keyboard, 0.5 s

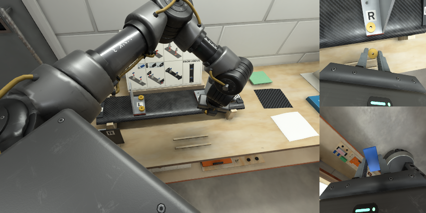R 668 620 4, 0 100 0, -34 0 -94, 31. L 214 547 403, 8 94 34, 97 0 -23, 27. Base. Head 36 52. Camera 684, 0 79 62, 100 0 0

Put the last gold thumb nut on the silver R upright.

R> x30 L> a25 r18 w88 e24 x27
